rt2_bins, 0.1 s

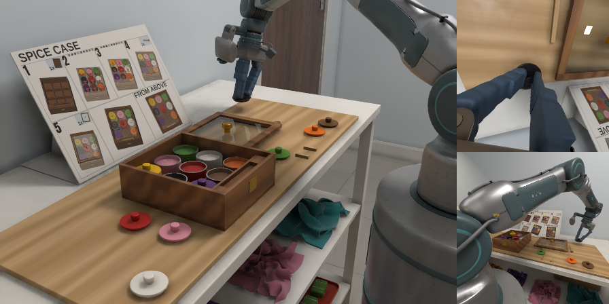R 722 -174 866, 1 26 -97, 2 97 26, 14. Base. Camera -175 806 1270, 63 -66 -41, -72 -69 0

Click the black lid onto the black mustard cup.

0 119 144 134 128 128 130 233 128 128 128
